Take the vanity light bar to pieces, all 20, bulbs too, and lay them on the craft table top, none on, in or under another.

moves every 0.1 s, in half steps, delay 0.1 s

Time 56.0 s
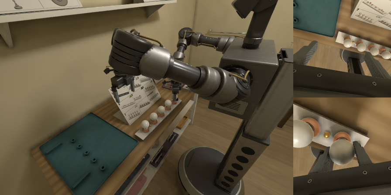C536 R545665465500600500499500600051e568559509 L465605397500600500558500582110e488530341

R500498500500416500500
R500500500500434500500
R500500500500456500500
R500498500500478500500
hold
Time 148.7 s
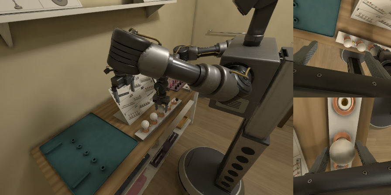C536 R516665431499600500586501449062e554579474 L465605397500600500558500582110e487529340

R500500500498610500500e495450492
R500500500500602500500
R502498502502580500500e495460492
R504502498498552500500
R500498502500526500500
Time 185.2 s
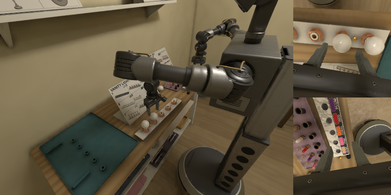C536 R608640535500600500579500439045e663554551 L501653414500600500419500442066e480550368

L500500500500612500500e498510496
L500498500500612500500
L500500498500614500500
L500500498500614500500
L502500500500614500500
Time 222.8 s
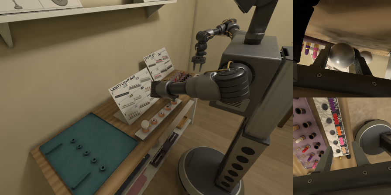C536 R608640535500600500579500439045e664554550 L535679514481547586402500478051e511608414

hold
hold
hold
hold
hold
L498494498
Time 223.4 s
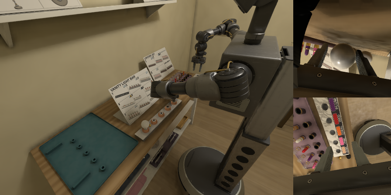C536 R608640535500600500579500439045e664554550 L535679514481547586402500478064e512608414

L498488496498500500504
L498478494496500500500
L501472490496500500500
L501466486494500500500
L499466480490502497500
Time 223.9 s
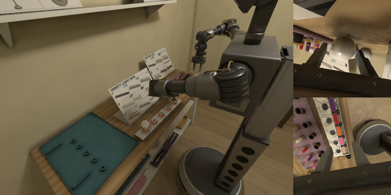C536 R608640535500600500579500439045e664554550 L535674513481549585402500478068e509605413

L500460470482504497500
L503458454476508494500
L502452444470512494503
L498452436466514494500
L491452429464514496500
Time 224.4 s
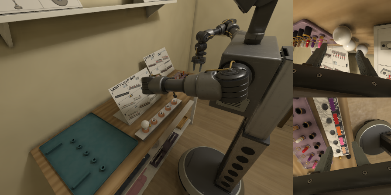C536 R608640535500600500579500439045e664554550 L535664502488565575401500484069e500596408

L483458423464516496496
L476466418464520498500
L472474414466524500500e468426470
L468478410468524500500
L468478408468524500500
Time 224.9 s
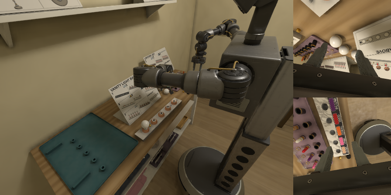C536 R608640535500600500579500439045e664554550 L530654482500584555400499501067e491578401

L468476408468524502500
L468476410468524504500
L464476409468526506503
L460480411468526506500e490442469
L460486413472528506500
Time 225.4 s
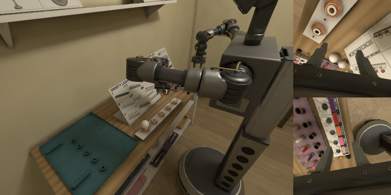C536 R608640535500600500579500439045e664554550 L521648459506595530403499523068e485564391

L462492417478530506496
L462496417482532505500
L462498415484536505500
L460500415485536507500
L458500415487536507500e487478449
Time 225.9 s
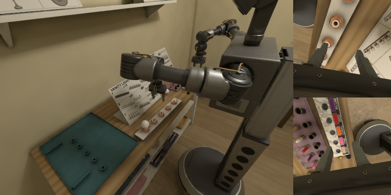C536 R608640535500600500579500439045e664555550 L511646438506599512413500549066e482555381

L456500415487536507500
L456498417489536507500
L455502421491536507500
L455504425493536508500
L455506431496538506500
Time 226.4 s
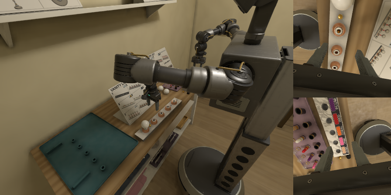C536 R608640535500600500579500439045e664554550 L500646417502600502433500574066e479551366

L458508435498538502500
L462510439498538500500e498500438
L464512439498538500500
L469516450500540502500
L474520464500538500500
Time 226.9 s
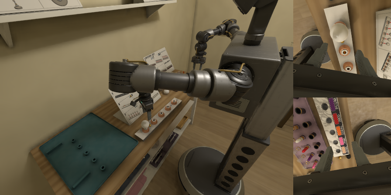C536 R608640535500600500579500439045e664555550 L490649401500600500461500592066e478552350

L484526477500538500500
L491526489500534500500
L496520496500526500500
L498514498500518500500
L500506498
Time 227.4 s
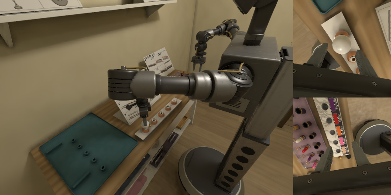C536 R608640535500600500579500439045e664554550 L487655397501600500489500599066e478555345

hold
hold
hold
L500504500
L500510498
L500518498
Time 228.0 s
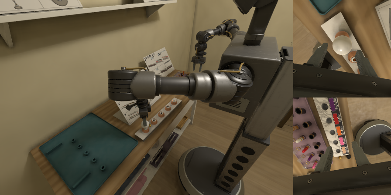C536 R608640535500600500579500439045e664554550 L487655397500600500491500600066e478556344

L500526498500500500503
L500532500
L500534502500500502496e497516512
L500534502
L498530502
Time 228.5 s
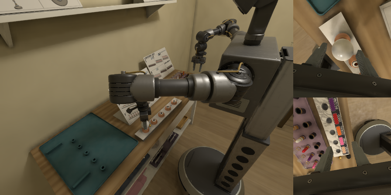C536 R608640535500600500579500439045e664555550 L487662397500600500491500600065e477560346

L500522500
L500514500
hold
hold
hold
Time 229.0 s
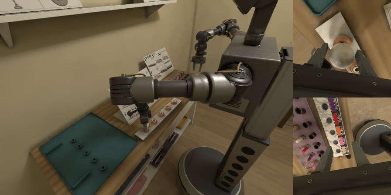C536 R608640535500600500579500439045e664555550 L487667397500600500491500600065e477563347

L500500500500500500496
hold
hold
L500500500500500500496
hold
L500498500500500500496
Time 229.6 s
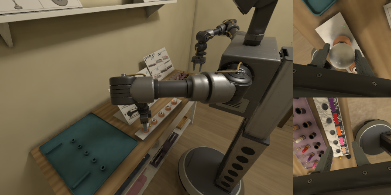C536 R608640535500600500579500439045e664555550 L487667397500600500491500600057e477564347

hold
L500500500500500500496
hold
L500500500500500500496
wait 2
L500500500500492500500
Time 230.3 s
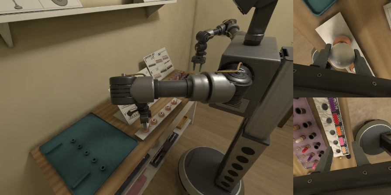C536 R608640535500600500579500439045e664555550 L487667397500600500491500600051e477563347

L500502498500478500500
L500502498500454500500
L500502498500426500500
L500502500500404500500
L500502500500394500500
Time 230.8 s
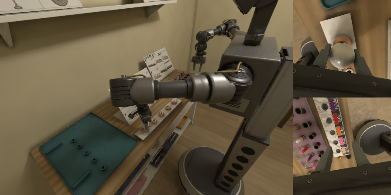C536 R608640535500600500579500439045e664555550 L487667397500600500455500590051e477565347

L500502500502390500500
L500502502502390500500
L500502502500388500500
L500502504500390500500
L500500502500390500500
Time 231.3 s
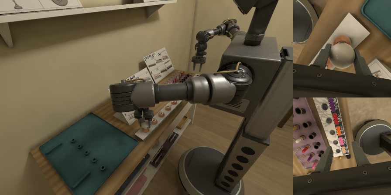C536 R608640535500600500579500439045e664555550 L487667397500600499401500515051e477568345

L498500502502390502500
L498500502500388502500
L498500502500390502500
L498500502500390500500
L498500500502390500500
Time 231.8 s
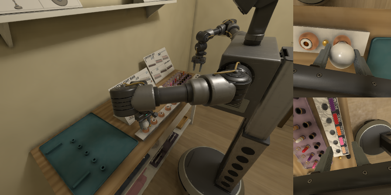C536 R608640535500600500579500439045e664555550 L487667397500600500432500427051e477572344

L500500500500392502500
L498500500500392502500
L498500500500392500500
L498500500502390500500
L500502500500390500500
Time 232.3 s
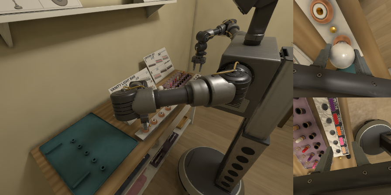C536 R608640535500600500579500439045e664555550 L487667397500600500520500402051e477575342

L500502500500390500500
L500500500500390500500
L500500500502390500500
L500500500502390500500
L500500500500390500500
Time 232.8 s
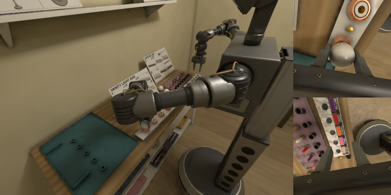C536 R608640535500600500579500439045e664555550 L487667397500600500592500461051e478578341

L500500500500390500500
L500500500500392500500
L500500500500394500500
L500500500500396500500
L500500500500412500500
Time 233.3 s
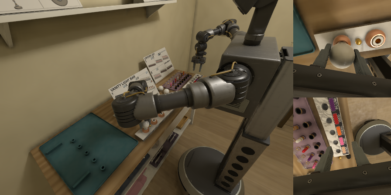C536 R608640535500600500579500439045e664555550 L487667397500600500585500553051e478581341

L500500500500436500500
L500500500500462500515
L500500500500484500511
hold
hold
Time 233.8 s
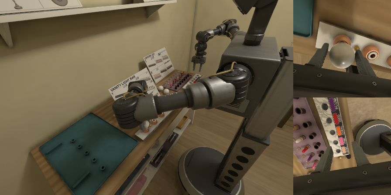C536 R608640535500600500579500439045e664555550 L487667397500600500557500582066e478582340

L502500500500510500500
L502500500500522500500
L502500500500546500500
L500500500502574500500
L500500500502594500500
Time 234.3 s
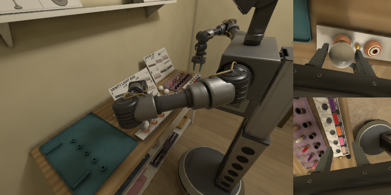C536 R608640535500600500579500439045e664555550 L487667397500600500574500567062e478582341

L500500498500602500500
L500500500500606502500
L498500500500610500500
L498500500500610500500
L498500500500610500500
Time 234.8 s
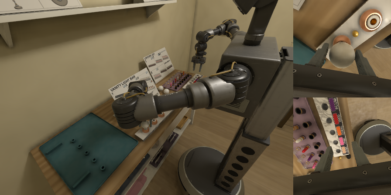C536 R608640535500600500579500439045e664555550 L487667397500600500598500481062e478582340

L500500500500610500500
L500500500500608500500
L500500500500610500500
L500500498500610500500
L500500498500610500500
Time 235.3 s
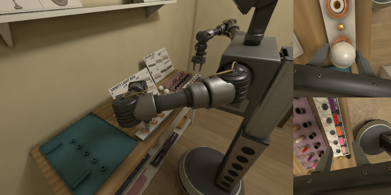C536 R608640535500600500579500439045e664555550 L487667397500600500540500409062e478581341

L500500498500608500500
L502500500502608500500
L502500500502610500500
L502498500500610500500
L500498500500610500500
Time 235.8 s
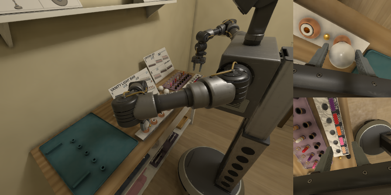C536 R608640535500600500579500439045e664555550 L487667397500600500448500415062e478580340

L500498500500608500500
L498500500500608500500
L500500500500610500500
L500500500500610500500
L500500500500610500500
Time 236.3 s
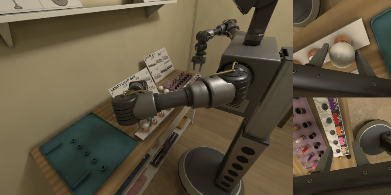C536 R608640535500600500579500439045e664555550 L487667397500600500400500494062e478579341

L500500500500610500500
L500500500500608500500
L500500500500610500500
L500500500500608500500
L500500500500602500500
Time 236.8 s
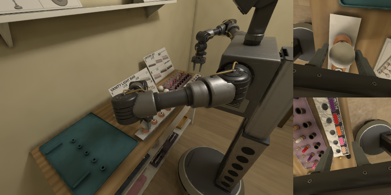C536 R608640535500600500579500439045e664555550 L487667397500600500438500578062e478578341

L500500500500588500500
L500500500500564500500
L500500498500538498500
hold
L500500498500504500500
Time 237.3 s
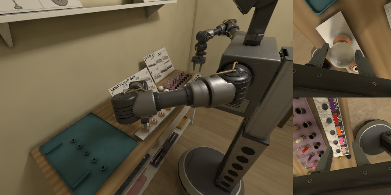C536 R608640535500600500579500439045e664555550 L487667397500600500491500600062e478578341

hold
hold
L500500500500498500496
hold
L500500500500500500496
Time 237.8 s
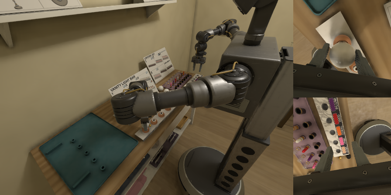C536 R608640535500600500579500439045e664555550 L487667397500600500491500600058e478578341

L500498500500500500496
L500498500500500500496
L500500500500500500496
L500500500500500500496
hold
L500500500500498500496
L500500500500486500500
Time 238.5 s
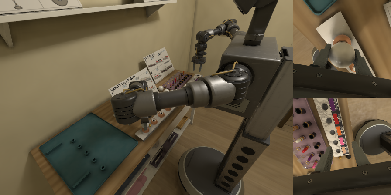C536 R608640535500600500579500439045e664555550 L487667397500600500492500600051e478578341

L500500500500468500500
L500500500500440500500
L498500500500416500500
L498500500500400500500
L500500500500392500500
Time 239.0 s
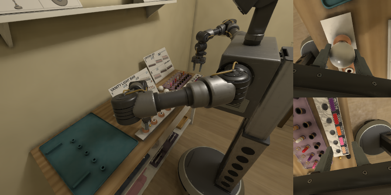C536 R608640535500600500579500439045e664555550 L487667397500600500455500589051e478579341

L500500500500390502500
L500500500500390502500
L500498500500390500500
L500498500500392500500
L500500500500390502500
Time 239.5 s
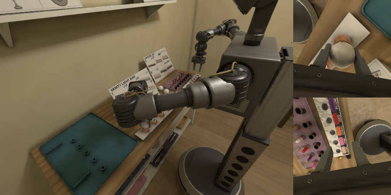C536 R608640535500600500579500439045e664555550 L487667397500600500401501515051e478581340

L500500500500390502500
L498500500500392502500
L498500500500390500500
L498498500500390500500
L500498500500390500500
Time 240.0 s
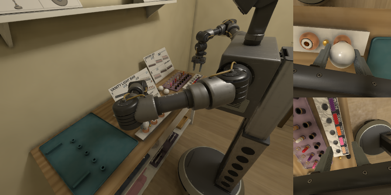C536 R608640535500600500579500439045e664555550 L487666397500600500431500428051e479584340

L500500500500390502500
L502500500500390500500
L502500500500390500500
L502500500500390500500
L500500498500392500500
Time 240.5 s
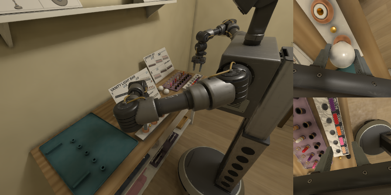C536 R608640535500600500579500439045e664555550 L487666397500600500521500402051e479586339

L500500498500392498500
L500500500500390498500
L500500500498390500500
L500500500500392500500
L500502500500392500500
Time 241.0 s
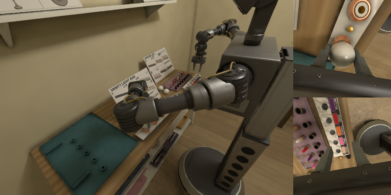C536 R608640535500600500579500439045e664555550 L487666397500600500592500462051e479586340

L500502500500392500500
L500500500500390500500
L500500500500394500500
L500500500500402500500
L500500500500426500500
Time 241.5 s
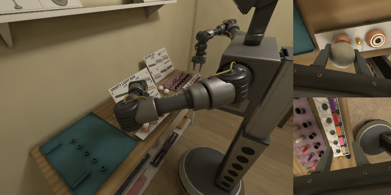C536 R608640535500600500579500439045e664555550 L487666397500600500585500553051e479585340

L500500500502450500514
L500500500502474500511
hold
hold
L500500500500504500500
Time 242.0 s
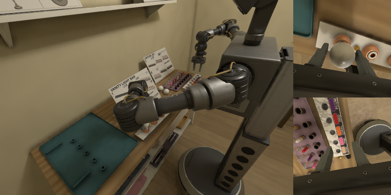C536 R608640535500600500579500439045e664555550 L487666397500600500557500582062e479585340

L498500500500516500500
L498500500500532500500
L500500500500560500500
L500500500500584500500
L500500500500600500500
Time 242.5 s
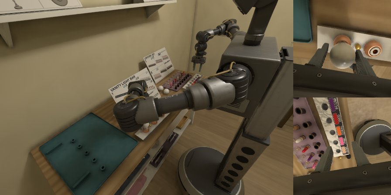C536 R608640535500600500579500439045e664555550 L487666397500600500574500567062e479585339

L500498500500606500500
L502498500500610500500
L502500500500610500500
L502500500500610500500
L500500500500610500500
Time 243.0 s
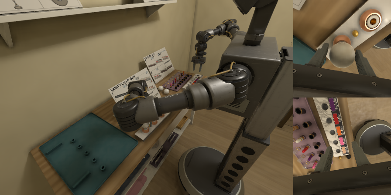C536 R608640535500600500579500439045e664555550 L487666397500600500598500481062e479585340

L500500500500610500500
L500500498500610502500
L500500498500608502500
L498500500500608500500
L498500500500610500500
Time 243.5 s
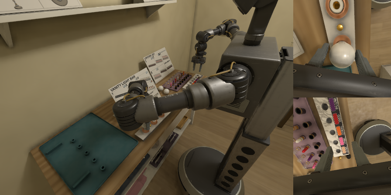C536 R608640535500600500579500439045e664555550 L487666397500600500541500409062e479584340

L500500500500610500500
L500500500500610500500
L500500500500610500500
L500498500500608500500
L502498500500608500500
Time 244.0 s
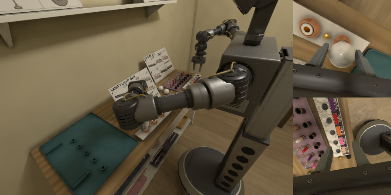C536 R608640535500600500579500439045e664555550 L487666397500600500448500415062e478583340

L502498500500610500500
L502498500500610500500
L500498500500608500500
L500500500500610500500
L500502498500608500500
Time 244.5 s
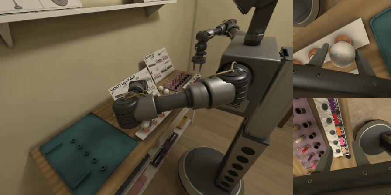C536 R608640535500600500579500439045e664555550 L487666397500600500400500494062e478582340

L498502498500608500500
L498500500500608500500
L500500500500608498500
L500500500500606498500
L500500500500598500500
